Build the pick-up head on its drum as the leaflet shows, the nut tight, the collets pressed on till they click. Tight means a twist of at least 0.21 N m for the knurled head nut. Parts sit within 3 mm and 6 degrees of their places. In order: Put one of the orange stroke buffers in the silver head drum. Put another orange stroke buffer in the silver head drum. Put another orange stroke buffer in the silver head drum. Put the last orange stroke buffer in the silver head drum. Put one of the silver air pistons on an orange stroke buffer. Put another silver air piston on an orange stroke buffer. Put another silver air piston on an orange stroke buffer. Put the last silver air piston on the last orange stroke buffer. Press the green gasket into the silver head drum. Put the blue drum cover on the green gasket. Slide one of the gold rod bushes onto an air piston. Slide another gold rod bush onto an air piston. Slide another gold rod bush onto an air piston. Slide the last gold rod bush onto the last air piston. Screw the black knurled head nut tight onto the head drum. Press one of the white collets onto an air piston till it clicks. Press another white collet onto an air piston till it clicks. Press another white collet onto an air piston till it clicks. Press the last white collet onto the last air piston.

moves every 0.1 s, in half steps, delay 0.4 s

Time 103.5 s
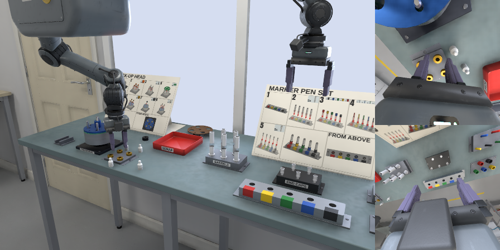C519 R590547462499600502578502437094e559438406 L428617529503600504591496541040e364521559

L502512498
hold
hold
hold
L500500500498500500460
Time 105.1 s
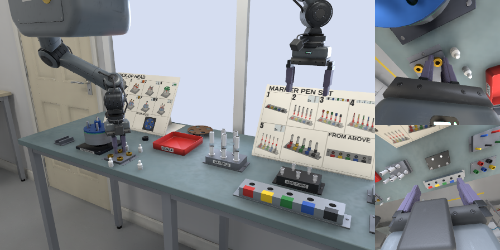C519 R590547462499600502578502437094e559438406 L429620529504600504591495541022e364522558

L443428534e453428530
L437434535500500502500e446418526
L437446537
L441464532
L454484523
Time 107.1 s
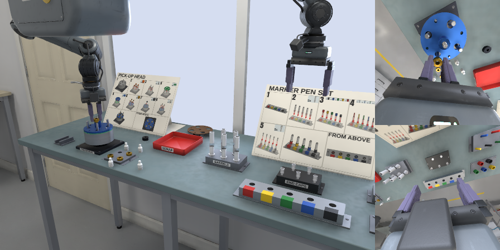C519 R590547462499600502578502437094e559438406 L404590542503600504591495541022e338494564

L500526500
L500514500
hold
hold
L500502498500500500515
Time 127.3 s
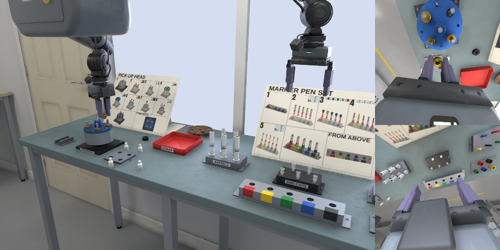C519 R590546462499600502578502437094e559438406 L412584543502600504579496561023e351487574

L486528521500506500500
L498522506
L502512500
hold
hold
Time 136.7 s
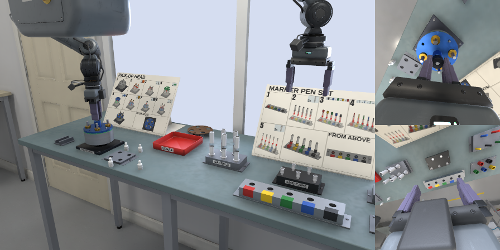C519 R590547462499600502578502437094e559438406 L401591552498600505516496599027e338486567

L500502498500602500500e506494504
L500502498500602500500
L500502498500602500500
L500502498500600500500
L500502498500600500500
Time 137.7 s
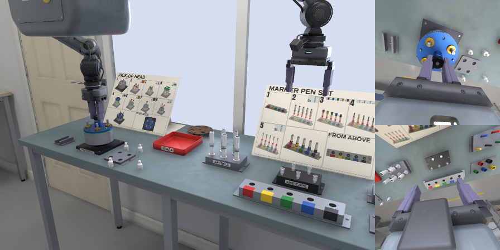C519 R590547462499600502578502437094e559438406 L402591552505600500587496451027e339485568

L498502500500602500500
L498502500500602500500
L500502500500600500500e506492506
L500502500500600500500
L500502498500600500500
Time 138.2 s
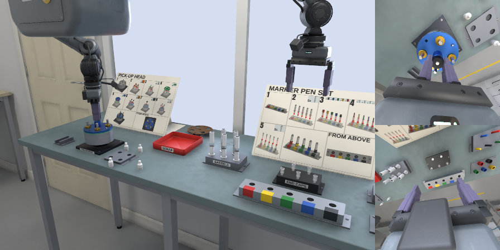C519 R590546462499600502578502437094e559438406 L402591551503600496510496401027e340484568

L500502500500600500500
L500502500500594500500
L500502500500560500500
hold
hold
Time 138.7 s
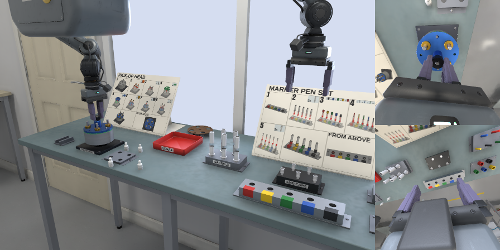C519 R590547462499600502578502437094e559438406 L402591551498600495424496435027e340483569

hold
L500502500500500500514
L500502500500500500511
hold
hold
L500500500
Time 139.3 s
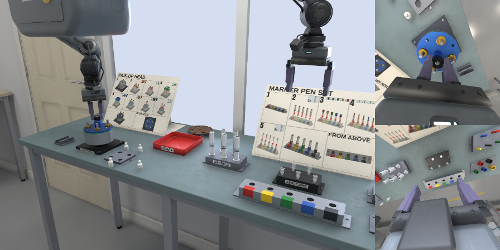C519 R590547462499600502578502437094e559438406 L401591551496600497403496475027e341483569

hold
L500500500500476500500
L500500500500434500500
L500500502500406500500
L500500502500398500500
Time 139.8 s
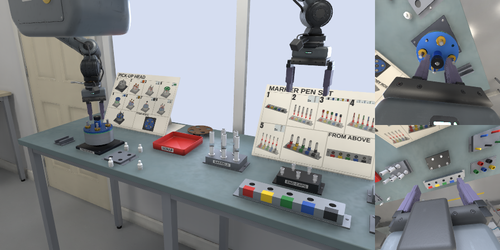C519 R590547462499600502578502437094e559438406 L401592551496600496403495475038e341483569

L500500500500398500500
L500500498500398500500e502500500
L500500500500396500500
L502498502500396500500
L498500500500398500500
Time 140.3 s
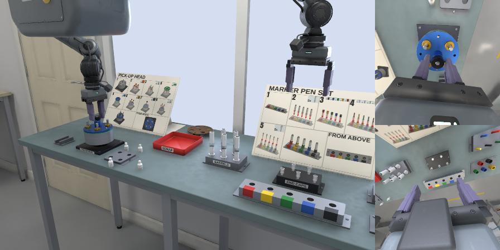C519 R590547462499600502578502437094e559438406 L402591551500600495444495417038e340484569

L500500500500398500500
L500500498500396500500
L502500498500396500500
L498500498500398500500e502500500
L498500500500398500500
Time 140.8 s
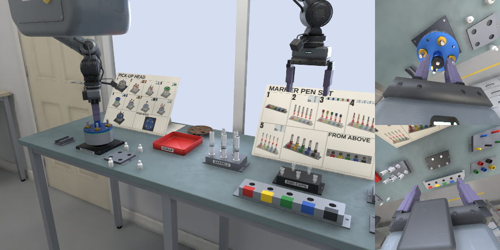C519 R590547462499600502578502437094e559438406 L402591551504600497537495407038e339484568

L500500502500398500500
L500500498500396502500
L502500500500396500500
L500500500500398500500
L498500500500398500500
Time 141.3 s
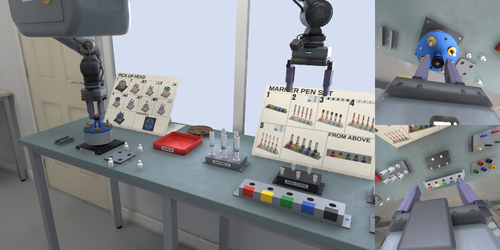C519 R590547462499600502578502437094e559438406 L402591552505600501598495479038e339485568

L500500500500396500500e502498500
L500500500500396500500
L500500502500398500500
L498500500500398500500
L500500500500398500500
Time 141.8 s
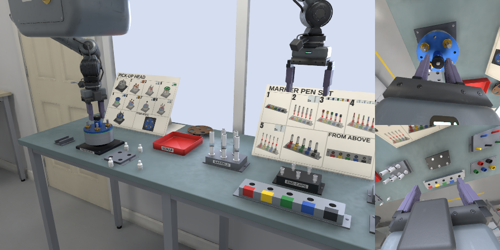C519 R590547462499600502578502437094e559438406 L401591552502600505571495570038e338486567

L502500500500398500500
L502500500500396500500
L500500500500396500500e502500502
L500500500500398500500
L500500500500422500500
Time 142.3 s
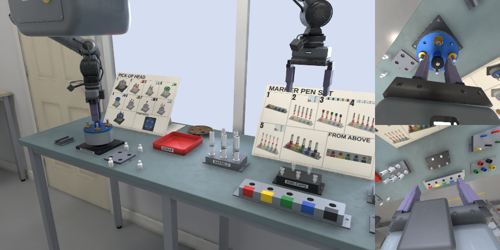C519 R590547462499600502578502437094e559438406 L401591552497600504482495598038e338487566

L498500500500462500500
hold
L500500500
hold
L500500500500500500462
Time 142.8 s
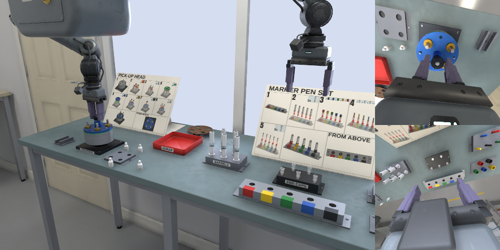C519 R590546462499600502578502437094e559438406 L401591551495600501415495552038e338487566

L500500500
hold
hold
hold
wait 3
L500500500500524500500
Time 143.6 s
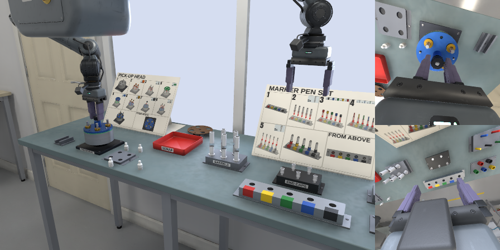C519 R590547462499600502578502437094e559438406 L401591551495600501414495550028e338487566

L500502500500566500500
L500502500500594500500
L500500500500602500500
L500500500500602500500
L500500500500602500500e506492504
L500500498500604502500
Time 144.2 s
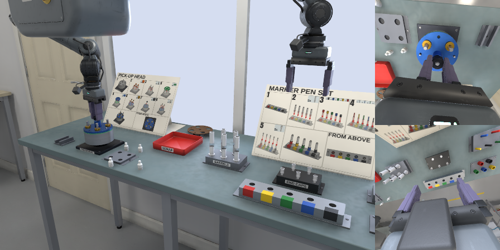C519 R590547462499600502578502437094e559438406 L401591551495600502428495569027e338487566

L500500498500604502500
L500500498500604500500
L500500498500604500500
L500500498500602500500
L500500498500602500500
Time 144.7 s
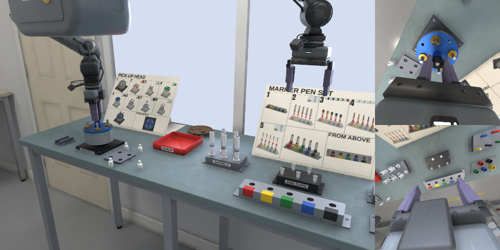C519 R590546462499600502578502437094e559438406 L401591552498600505517495598027e338486567

L500500498500604500500
L500500498500604500500e508496505
L500500498500604500500
L500502498500604500500
L498500498500602500500
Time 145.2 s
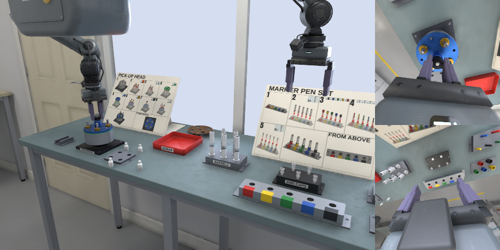C519 R590547462499600502578502437094e559438406 L402592553503600504591495541027e338486567

L498500498500602500500
L498500498500604500500
L498500498500604500500e506494504
L498500498500604500500
L498500498500604500500
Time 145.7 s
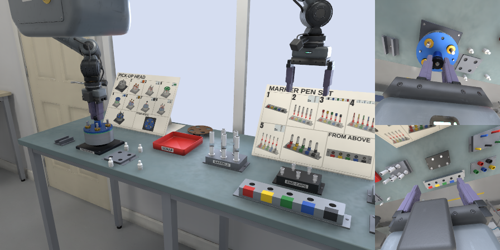C519 R590546462499600502578502437094e559438406 L403592552505600500585495447027e339485568

L498500498500602500500
L498500498500602500500
L498500500500604500500
L498500500500604500500
L498500500500602500500e506492504
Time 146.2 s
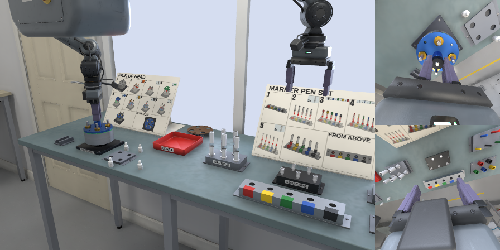C519 R590546462499600502578502437094e559438406 L403592551503600495502495400027e340484569

L498500500500602500500
L498500500500580500500
L498500500500538500500
L498500500500510500500
hold
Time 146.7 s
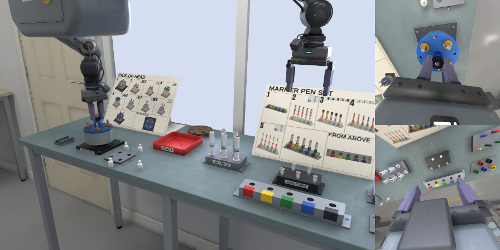C519 R590546462499600502578502437094e559438406 L402592551498600495419495442027e341483569

hold
L500500500500500500515
L500500500500500500511
hold
hold
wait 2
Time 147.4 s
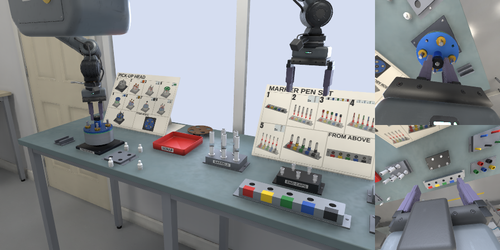C519 R590546462499600502578502437094e559438406 L401592551496600496403495476027e341483569

L500500502500476500500
L500500502500434500500
L500500500500406500500
L500500498500398500500
L500500500500398500500
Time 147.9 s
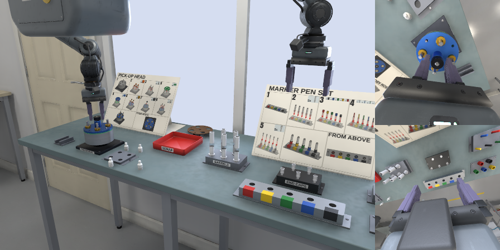C519 R590547462499600502578502437094e559438406 L401592551496600496404495473038e341483569

L500500500500398500500
L500500500500396500500e502500500
L500500500500396500500
L500500500500398500500
L500500500500398500500
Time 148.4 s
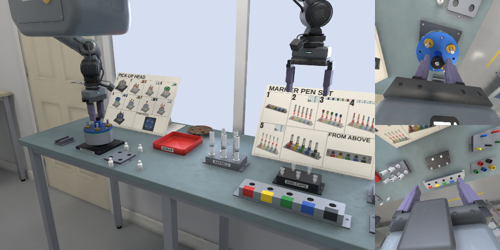C519 R590547462499600502578502437094e559438406 L402592551500600495460495408038e340484569

L500500500500398500500
L502500500500396500500
L500500500500396500500
L500500500500398500500e504500500
L498500498500398502500
